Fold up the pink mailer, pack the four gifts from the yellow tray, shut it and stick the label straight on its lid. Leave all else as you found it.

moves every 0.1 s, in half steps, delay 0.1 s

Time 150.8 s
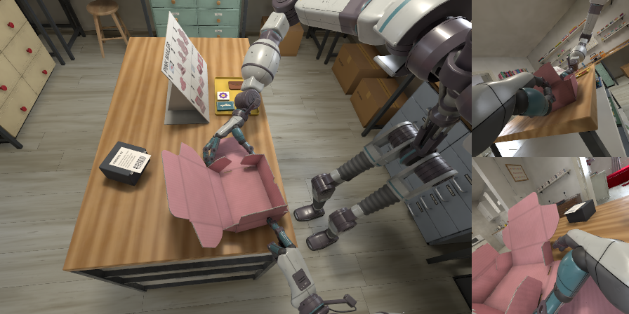C556 R509686367522549416404495472119t522471643i529643647m506645645e564613513 L541687289467574559538567437000t544404617i541362649m508450580e675660225

R488508492492500491500t499490490i500512489m500511491e479490487
R496508486493494494500t501490490i500512489m500510491e462474480 Li496540506
R502504478495488496500e459474475
R504502472497484497500e457470470
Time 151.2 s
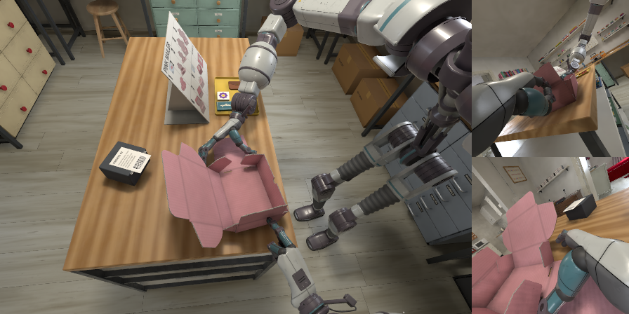C556 R507687365526543414405498470119t521458632i530657633m506659633e562614511 L541687289467574559538567437000t544404617i541362649m508450580e675660225

R506504473499484498500t500499499e452466467 Li495540507
R506506475499484498500
R505504476498486499500
R508500486498490499500
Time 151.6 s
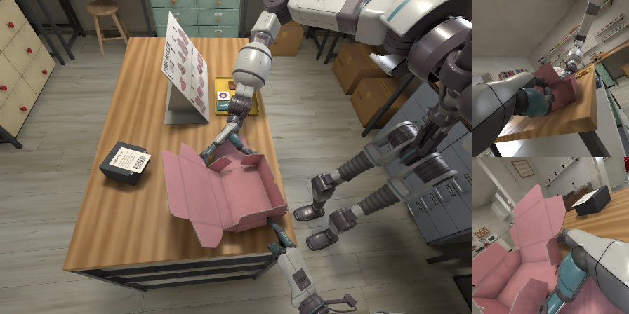C556 R510687360536541416408499460119t522455630i530659630m506660632e553609504 L541687290467574559538567437000t544404617i540362649m508450580e675660225

R518502497
R522504502
R524502503
R522504504i501500501
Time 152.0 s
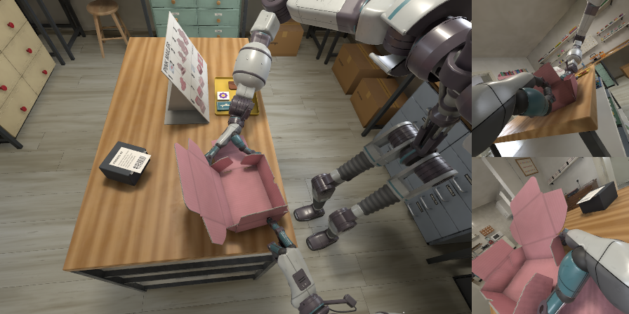C556 R513687359538541417409499458119t522455630i529660630m506660632e551607503 L541687290467574559538567437000t544404617i540362649m508450580e675660225

R517502505
hold
R502502501
hold
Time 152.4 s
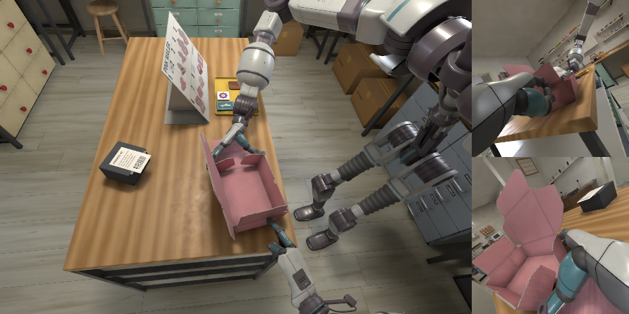C556 R517687360538541417409498458119t522455630i530661630m506660632e554608506 L541687290467574559538567437000t544404617i540362649m508450580e675660225

hold
R500502494500502500500i500498501
R502504492500504500500
R505504491501506498500
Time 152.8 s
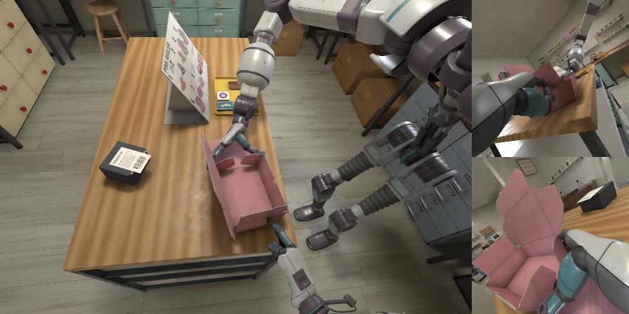C556 R517687360537541417409498458119t522455630i530660630m506660632e554609506 L541687289467574559538567436000t544404617i540362649m508450580e675660225

R505502491501508498500
R507502492500508500500
R506502493500506500500
R504502495500504500500i500499501
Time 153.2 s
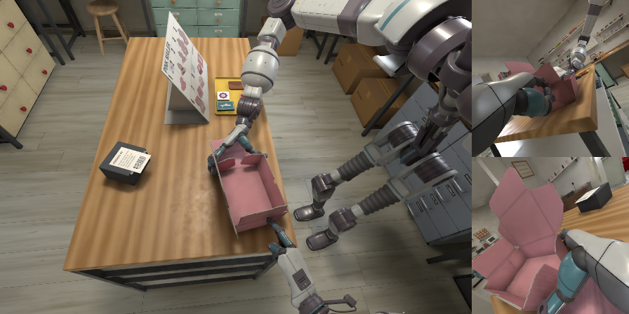C556 R518687359533541415407499463119t522455630i530660630m506660632e559616508 L541687290467574559538567437000t544404617i540362649m508450580e675660225

Li497540507
R499504498
hold
hold
hold
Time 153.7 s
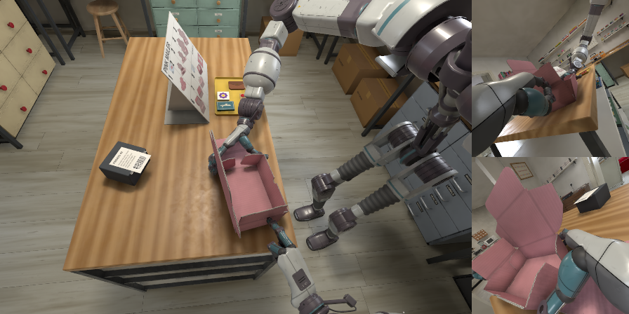C556 R518687358532541414407499464119t522455630i530660631m506660632e563620509 L541687289467574559538567437000t544404617i541362649m508450580e675660225

hold
R499502498
Li496540507
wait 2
R497500495500502500500t500504503m500496504
R495498494500504500500t500507506m500495505 Li495540507
R498498493500504500500t500507507m500495505e512516502
R493498494500506500500t500504503m500495505e490490497
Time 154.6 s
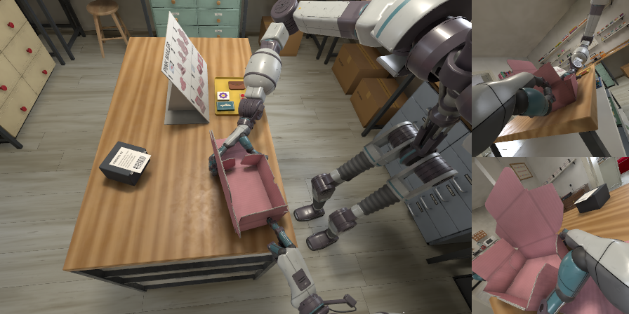C556 R518687358531541414406499466119t521458632i530660631m506657635e565623510 L541687289467574559538567437000t544404617i541362649m508450580e675660225

Rt501504504m500495504e487486496
Rt502508507i500497502m500499500
Rt503508504i500496502m500499499
Rt503507504i500496503
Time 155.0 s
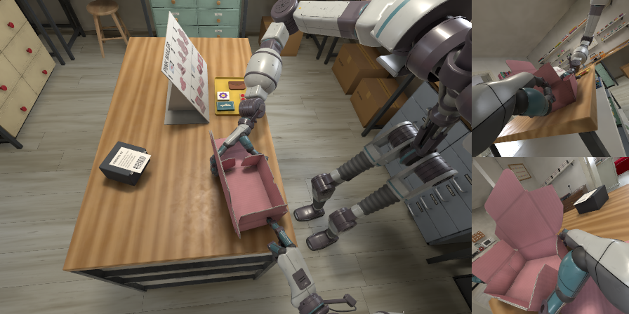C556 R518686357530541414406499467119t519459635i530659631m506652640e564622510 L541687290467574559538567437000t544404617i540362649m508450580e675660225

Rt503506503i500498502
hold
Rt502504503i500499501
R499506498499500502500t501501501i500499500 L499532498i497540506
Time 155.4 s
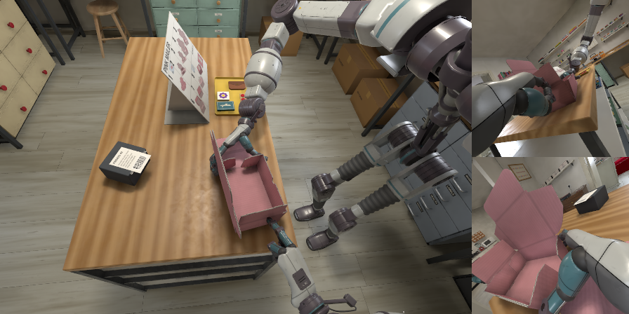C556 R518686357530541414406499467119t519461635i530657633m506651639e564622510 L541687290467574559538567436000t544404617i540362649m508450580e675660225

R501508498499496504500t500500499i500500499 L500532494
R502512501498496506500t500499499i500501499m500501499e493494496
R500512500498494508500t500499499m500501499e485484494
R499510498498500506500t500499499m500502498e501506498 L498532499
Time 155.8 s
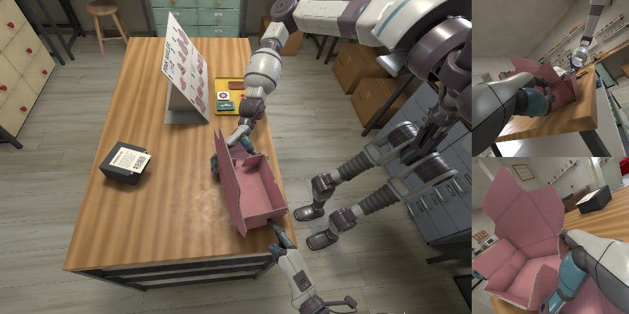C556 R519686357531541414407497464119t519459633i529658631m506652638e564621510 L541687289467574559538567437000t544404617i540363649m508450580e676660225

R500506494499504504500t500497497m500503497e520530504
R504506493498508501500t500495496m500504496e527540506 L499532502
R500504492498510501500e524534503
Ri501499501m500501499e516524501
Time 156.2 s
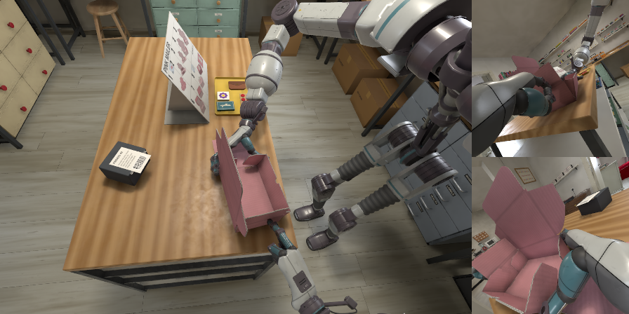C556 R520687357529541413406494466119t518455630i529659631m506656634e565624510 L541687289467574559538568437000t544404617i541363649m508450580e676660225

hold
R497508495499504502500i501499500 Li496539506
Rt503498499
hold
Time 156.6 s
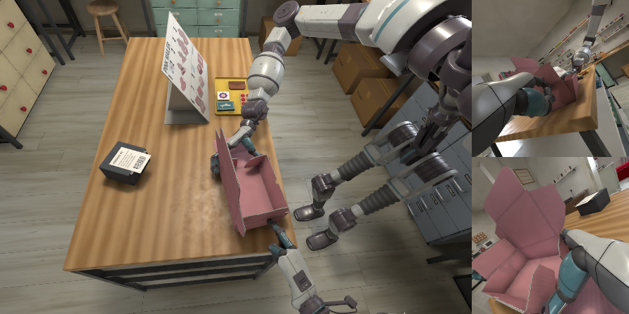C556 R520687357528541413406494467119t517455630i530658631m506656634e568627510 L541687289467574559538567437000t544404617i540363649m508450580e676660225

hold
R495506494t504503502i500502499m500500502
R493506494t503501501i500501500m500502500
R492506493t503504503i500498501m500501499
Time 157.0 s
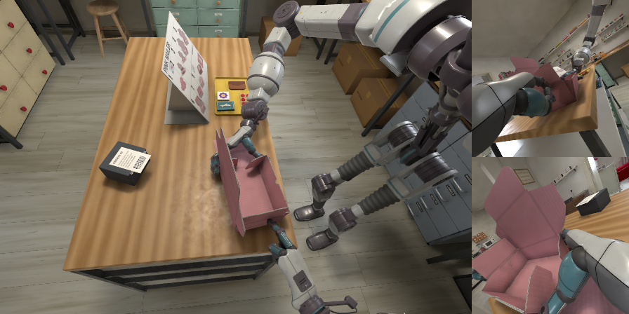C556 R520687357528541413406494467119t519455630i530659630m506657635e568627510 L541687289467574559538567437000t544404617i540363649m508450580e676660225

R489506495i500497502m500500499 Li496539507
Rm500499500
R493506496
hold
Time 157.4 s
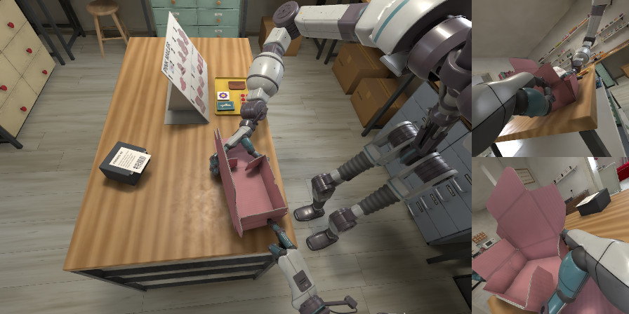C556 R519687356528541413406494467119t519455630i530657632m506657634e568627510 L541687289467574559538567437000t544404617i540362649m508450580e676660225

hold
hold
R490506499499502502500e478478496
R488506505499496502500e464458494
R488506511499492502500e457442491
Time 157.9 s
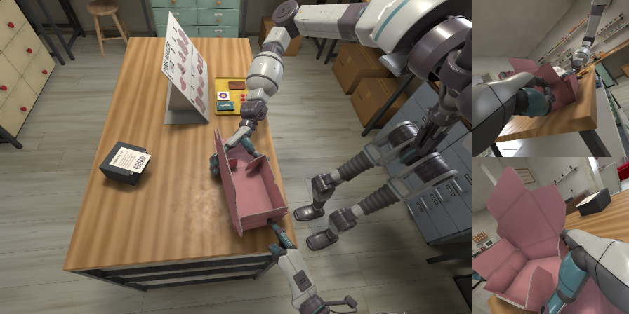C556 R519687356528541413406493466119t520455630i530657632m506657634e567626510 L541687289467574559538567436000t544404617i540362649m508450580e676660225

R489506516502488501500t501504503e459440490
R490504518502486499500t500503502i500499501m500499501e462440489
R495502517502484499500t500503502i500498502
R495500515502486499500t500504503i500497503m500498502
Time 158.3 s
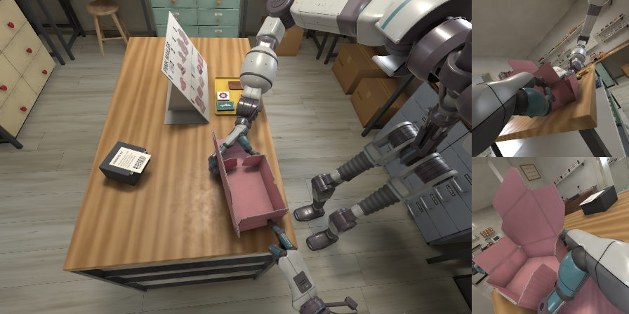C556 R518687359535541416409493458119t521460633i530656633m506656634e558614507 L541687288467574559538567437000t544404617i540362649m508450580e676660225

Rt500504503i500497503m500498502
R498502501502496499500t500504502i500497502m500498502
Rt500498498i500501500m500501500
R496502499t500497498i500501501m500501500
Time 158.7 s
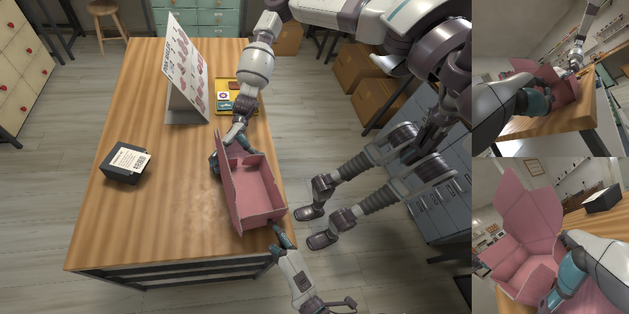C556 R518687361540542419412494454119t521464636i530654635m506654637e554608506 L541687288467574559538567437000t544404617i540362649m508450580e676660225

Rt497497499
Rt490505506
Rt491514510
Rt492514509
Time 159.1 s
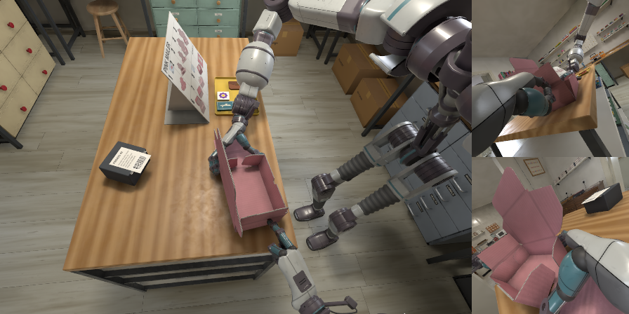C556 R518687361540542419412494453119t514465639i530656635m506655636e554607506 L541687288467574559538567437000t544404617i540362649m508450580e676660225

Rt491512506
Rt491507503
Rt491505501
Rt488507499
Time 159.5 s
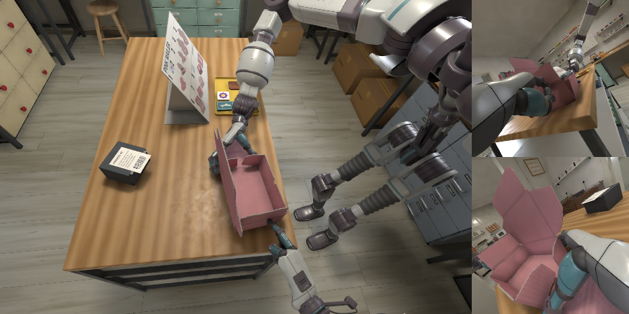C556 R518687361540542419412494454119t505479646i529656635m506655636e554607506 L541687288467574559538567437000t544404617i540362649m508450580e676660225

Rt486510499
Rt489512500i501499500
Rt495512503
Rt496510503
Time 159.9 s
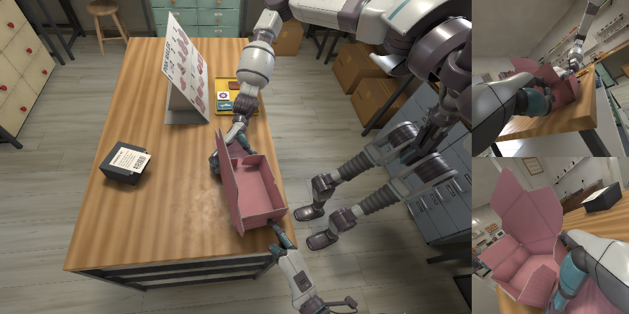C556 R519687361540542419411496454119t501481645i529655635m506655636e554607506 L541687288467574559538567437000t544404617i540362649m508450580e676660225

Li497541507
Rt494507502
Rt504499500
Rt503495499
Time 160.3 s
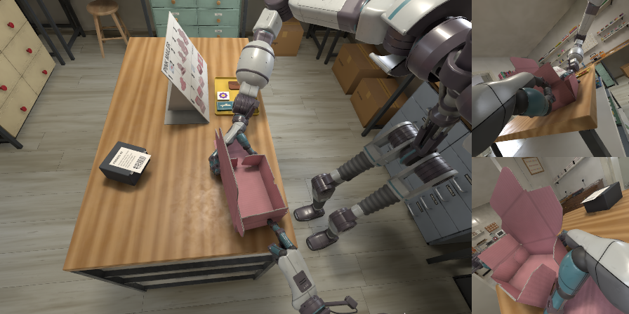C556 R518687361541542419412496454119t502482647i530655635m506655636e553606506 L541687288467574559538567437000t544404617i540362649m508450580e676660225

Rt503492497
Rt503495499
Rt503497499
R498502499t507499501
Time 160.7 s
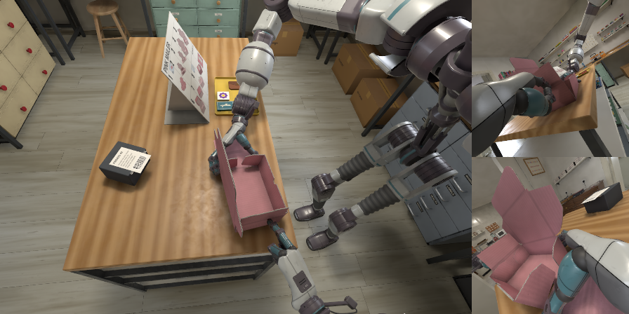C556 R518687361540542419412494453119t507475645i530655635m506655636e553607505 L541687288467574559538567437000t544404617i541362649m508450580e676660225

Rt511499501
Rt509500501
Rt510500501
Rt507500501
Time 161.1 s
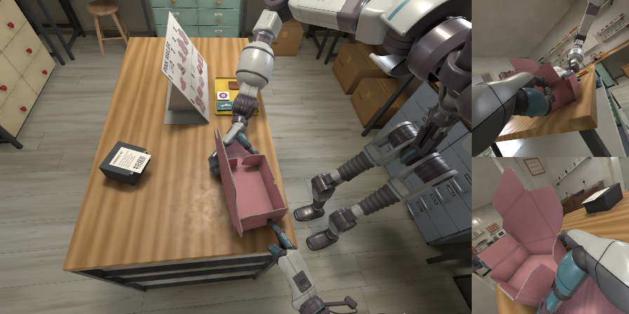C556 R518687361540542419412494453119t518474646i530655635m506655636e553607505 L541687288467574559538567437000t544404617i541362649m508450580e676660225

Rt506500501
Rt505500500
hold
hold
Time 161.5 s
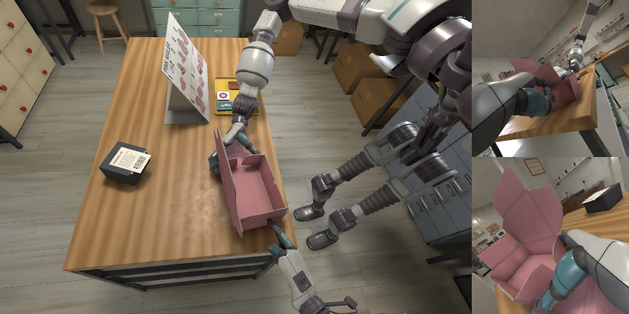C556 R518687361540542419412494453119t527474647i530655635m506655636e553607505 L541687288467574559538567437000t544404617i541362649m508450580e676660225

hold
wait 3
R501506498497504503500t502500500 Li495540507
R503508497496508507500
R505510497496510505500
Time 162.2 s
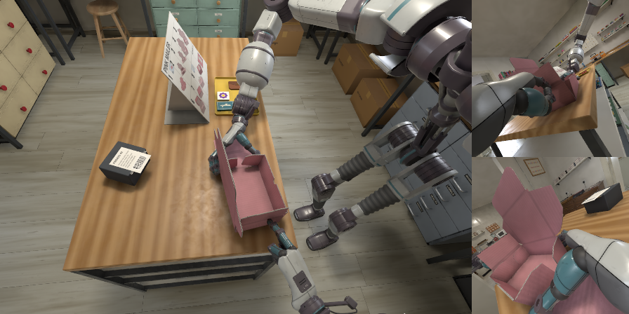C556 R518687361539542418411493454119t528474647i530655635m506655636e554608506 L541687288467574559538567437000t544404617i541362649m508450580e676660225

R504506495497510503500t502499500
R502504492498510501500
R502504492498510499500t502500500
Rt502502501
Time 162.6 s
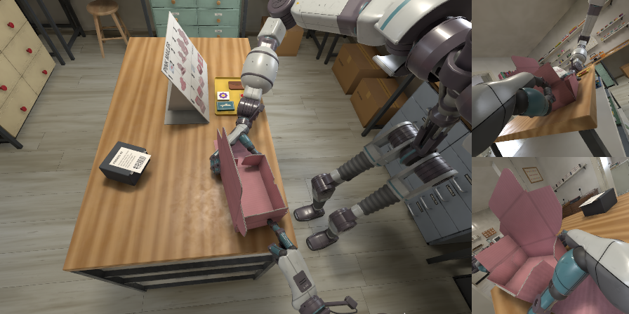C556 R519688360533541415409490460119t531473647i530655635m506655636e560616509 L541687289467574559538567436000t544404617i540362649m508450580e676660225

Rt502505502
Rt502505502 Li497540507
R497504497500502500500
Rt502505502
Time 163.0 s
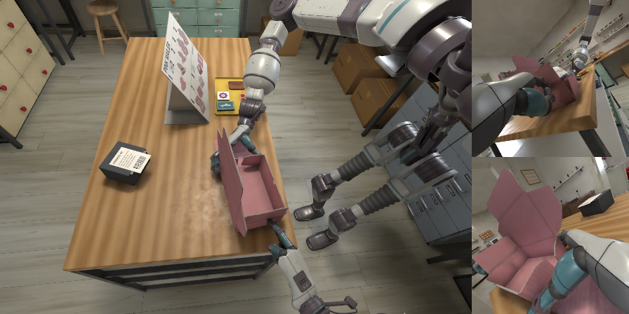C556 R519688360531541414408490462119t531473647i530656635m506655636e562619509 L541687289467574559538567436000t544404617i540362649m508450580e676660225

hold
hold
hold
hold
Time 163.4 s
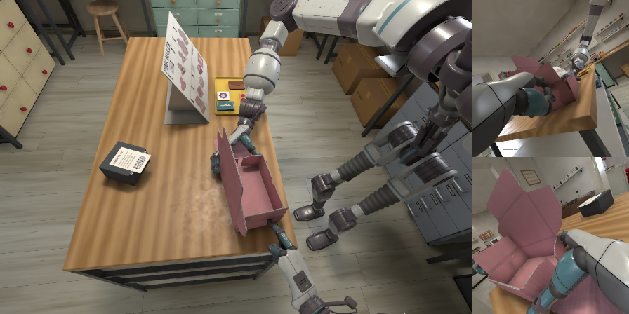C556 R519688360531541414408490462119t532474647i530656635m506655636e562619509 L541687288467574559538567437000t544404617i540362649m508450580e676660225

Rt502504502
Rt503506503
Rt504506503
Rt505505502
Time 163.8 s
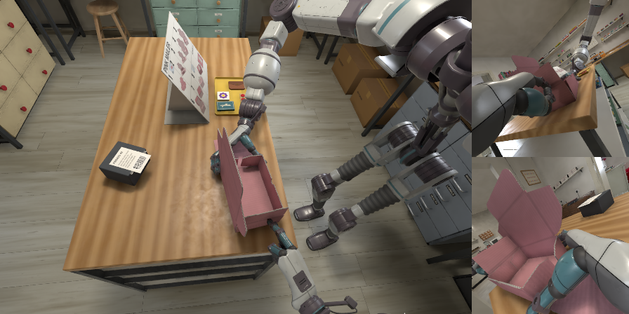C556 R519688360530541414408490462119t532475648i530656635m506655636e562619509 L541687288467574559538567437000t544404617i540362649m508450580e676660225

Rt502503501i500498501
Rt500503501
hold
hold
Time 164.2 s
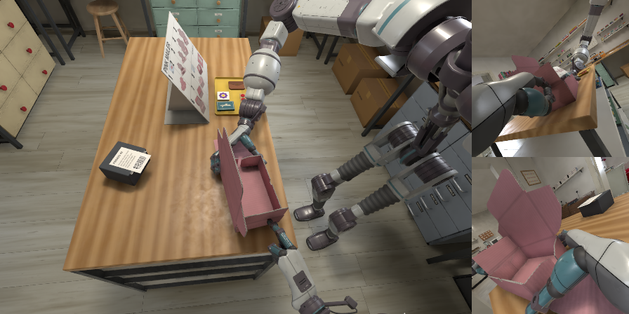C556 R519688359530541414408489463119t534477649i530655635m506655636e563619509 L541687288467574559538567437000t544404617i540362649m508450580e676660225

hold
L498526501485500495500
L498522499487500496500
L499514498490500499500
L498510493494500500500
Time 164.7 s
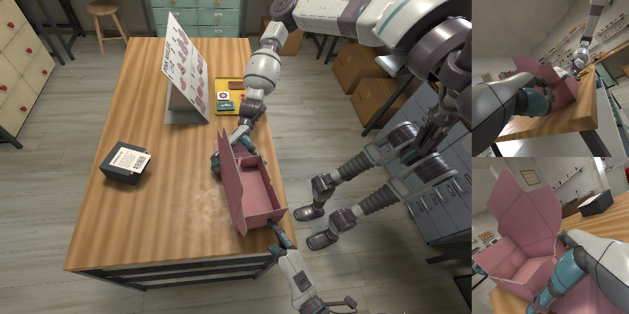C556 R519688359530541414408490463119t534477649i530655635m506655636e563620510 L541687288467574559538568437000t544404617i541364650m508450580e676660225

L500518487499500504500
L502530480503500505500i496532503
L506540475505500506500i496530502
L506544475505500506500i497526502
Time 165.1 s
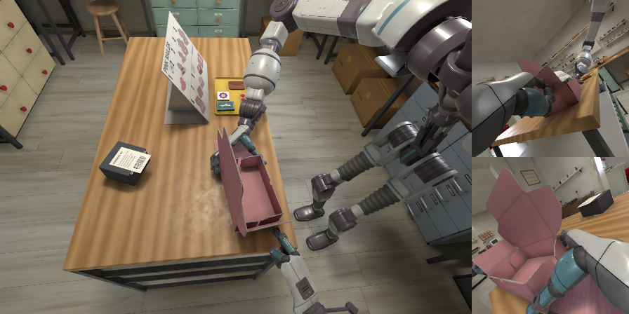C556 R519688359530541414408490463119t534477649i530655635m506655636e563620510 L541686285464568564535573442000t544404617i539377654m508450580e677663228

L502540478507500506500i500501501e503518520
Rt499503502 L504526472508500507500i502483499
Rt498504502 L506526473510500507500i502480497
Rt497504502 L506524473510500507500i502483497
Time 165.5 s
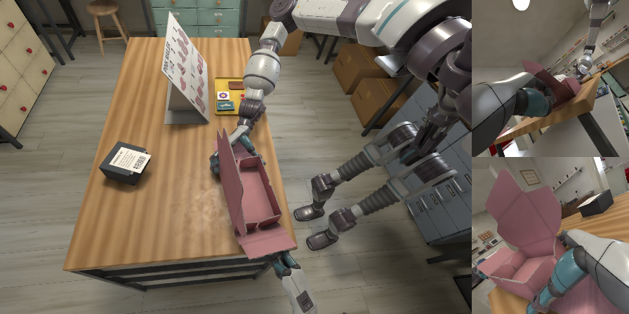C556 R519688359530541414408490463119t534479649i530655635m506655636e563620510 L542692281461561568531579447000t544405618i538388656m508450580e678668233

Rt499503501 L507518471507500504500i501486496
Rt500503501i500498501 L506510466505500504500i501489496
Rt501502501 L508508465504500501500
L508506465504500501500
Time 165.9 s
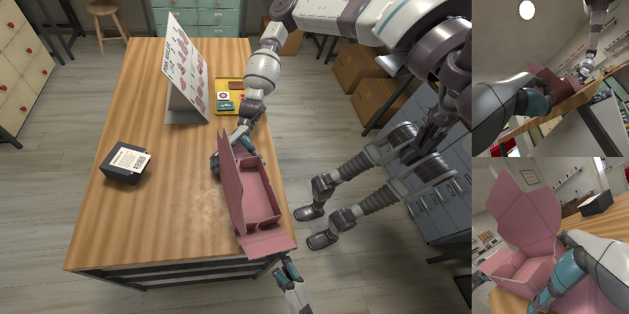C556 R519688359530541414408490463119t533480650i530655635m506655636e563619509 L543696275458556572528583452000t544404617i540367651m508450580e678672237

L509500463i500499500e501490490
L508494465502500501500e502488486
L508494467
L506498473502500501500
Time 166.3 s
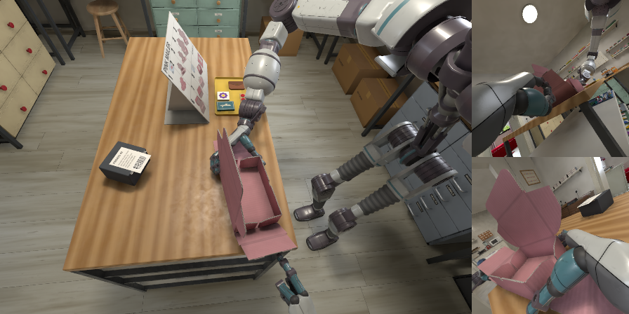C556 R519688359530541414408490463119t533480650i530655635m506655636e563620509 L545695267458554573527584454000t544404617i540364649m508450580e678670235

L504496480
L504498487
hold
hold
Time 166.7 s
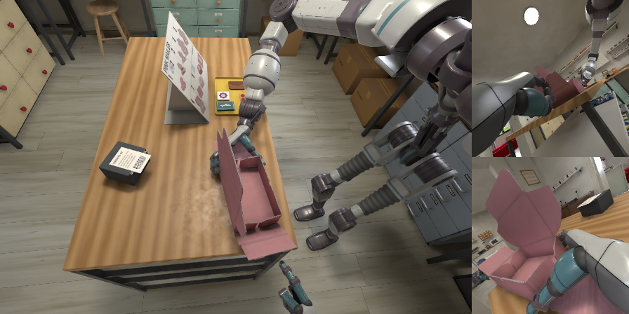C556 R519688359530541414408490463119t534480650i530655635m506655636e563620510 L546694263457553573527585454000t544404617i540364650m508450580e678670234

hold
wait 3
L502500501
hold
hold
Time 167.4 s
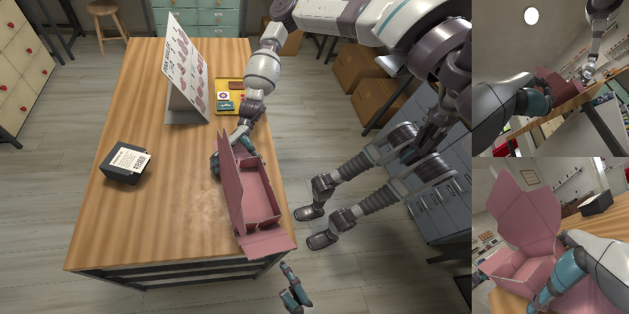C556 R519689359530541414408490463119t534480650i530655635m506655636e563620510 L546694263457553573527585454000t544404617i540364650m508450580e678670234

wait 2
Lt500508510i498501501m500501505
Lt496533528i495503502m500499528
Lt488578538i492505503m499468563
Lt484588525i492506503m498428564
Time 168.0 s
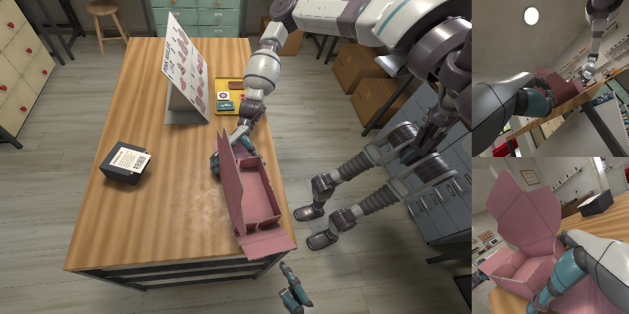C556 R519689359530541414408490463119t534480650i530655635m506655636e563620510 L546694263457553573527585454000t544416630i538365651m508452591e678670234

Lt483566507i495504502
Lt488538495m499460509
Lm500480500
Lt497509497
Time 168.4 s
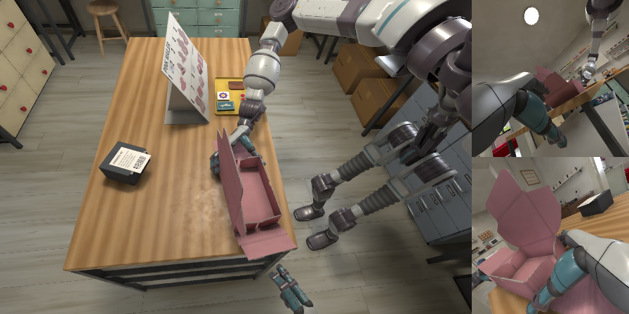C556 R519689359530541414408490463119t534480650i530655635m506655636e563620510 L546694263457553573527585454109t524505654i530370653m506382655e678670234

Lt499503499
Rt499500500i502497503m500498503
Rt499500500i504497503
Rt500501500i505497503m500498503
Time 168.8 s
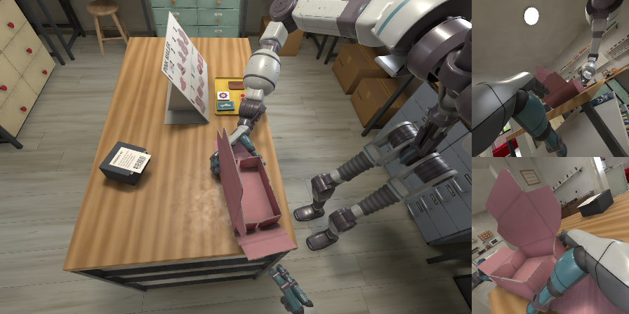C556 R519689359530541414408490463119t534479650i531655635m506655637e563620510 L546694263457553573527585454119t522514652i530370654m506370655e678670234

Rt500501500i504497503m500498503
Ri501497503m500498503
Rt500502501i497498502m500497503
hold
